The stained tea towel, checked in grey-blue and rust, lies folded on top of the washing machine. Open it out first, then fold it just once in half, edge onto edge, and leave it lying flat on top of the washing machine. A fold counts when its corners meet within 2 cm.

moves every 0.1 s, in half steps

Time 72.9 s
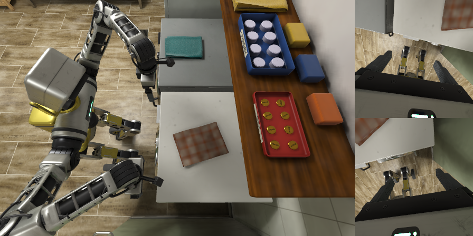C568 R466671255500600500500500400110e403617220 L474653345500600500501500400110e432611402

hold
R500496500 L500496500
R500488500e500488500 L500488500e500488500
R500478500e500476500 L500478500e500476500
R500466500e500466500 L500466500e500464500
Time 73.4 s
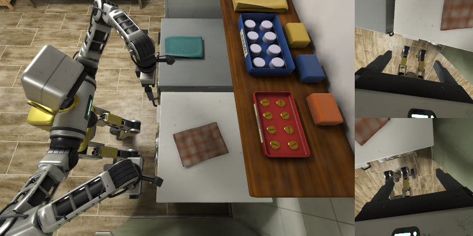C568 R466667255500600500500500400110e403614220 L474649345500600500501500400110e432608402

R500458500e500460500 L500458500e500460500
R500448500e499456503 L500448500e499456498
R500450500e499456503 L500450500e499458498
R500456500e500458500 L500456500e499458498
R500460500e500458500 L500460500e500458500
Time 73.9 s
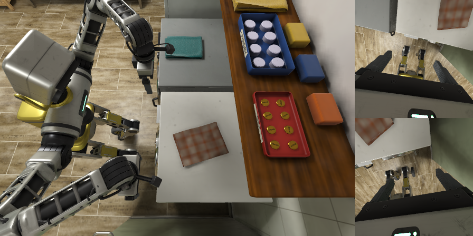C568 R466654255500600500500500400110e403603220 L474636345500600500501500400110e432597402

R500458500e500458500 L500458500e500458500
R500460500e500460500 L500462500e501460502
R500460500e500460500 L500462500e500460500
R500462500e500460500 L500462500e500460500
R500460500e500460500 L500460500e500460500
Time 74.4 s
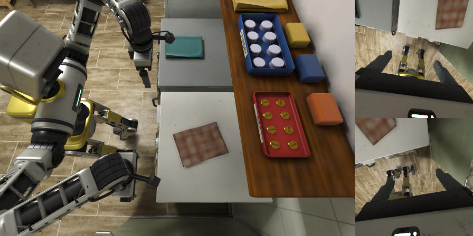C568 R466643255500600500500500400110e403591220 L474625345500600500501500400110e432586402

R500460500e500460500 L500458500e500460500
R500460500e500460500 L500458500e500460500
R500460500e500460500 L500460500e500460500
R500462500e500460500 L500464500e501460502
R500460500e500460500 L500462500e500460500
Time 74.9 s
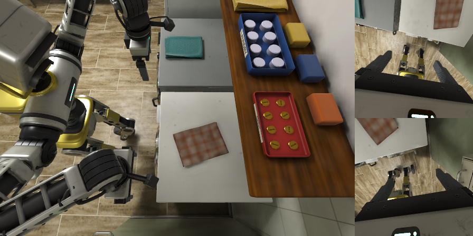C568 R466632255500600500500500400110e403580220 L474614345500600500501500400110e432575402

R500460500e500460500 L500460500e500460500
R500460500e500460500 L500460500e500460500
R500466500e501460497 L500464500e501460502
R500476500e501464497 L500474500e501464504
R500488500e501480497 L500488500e501478504
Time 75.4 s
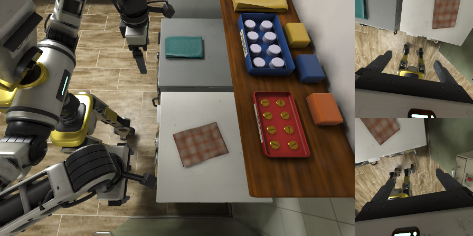C568 R466624255500600500500500400110e403570220 L474605345500600500501500400110e432564402

R500496500
hold
L500498500
hold
hold
L512520486500498500460
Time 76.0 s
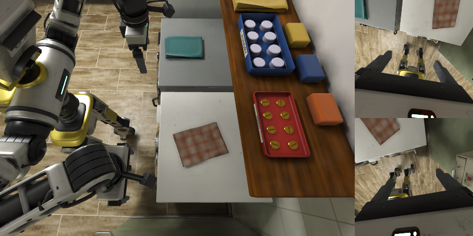C568 R466624255500600500500500400110e403569220 L475605345500600500501500400110e432564402

L524542469499496498460
L534564456501492497460
L541578449501490496500
L542584447501492496500e535524451
L541586449501492496460e533526450
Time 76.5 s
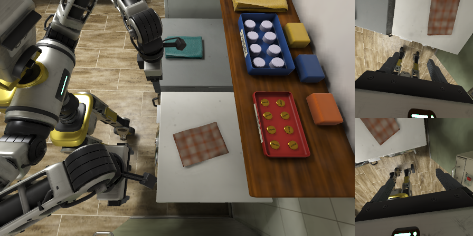C568 R466623255500600500500500400110e403569220 L484623334502600501507501400074e441569393

L539588452500490494460e533532452
L538592455498490494463e534538454
L536592455499492496500e531542452
L535594458501492496500e531548451
L532596461500490494500e527548452
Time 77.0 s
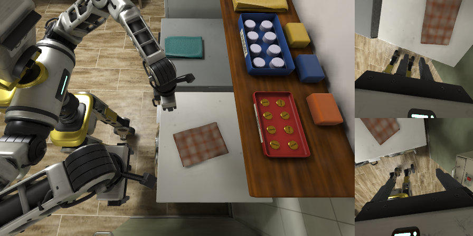C568 R466624255500600500500500400110e403569220 L494648322506600502516501401028e450580379

L530596461498490494500e523550453
L529596466499492496500
L526600469501492496500e525572459
L524602469501492496500e526588469
L521600473499494496500e523592474
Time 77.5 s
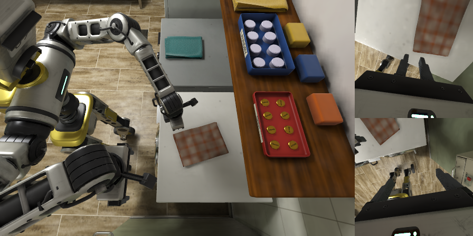C568 R466623255500600500500500400110e403569220 L502678312509600503525500403028e457598367

L518592478499494496500e516588476
L515584483501494496500e505576475
L512568486e499562477
L509550489499498498500e499550484
L505526494e500528494
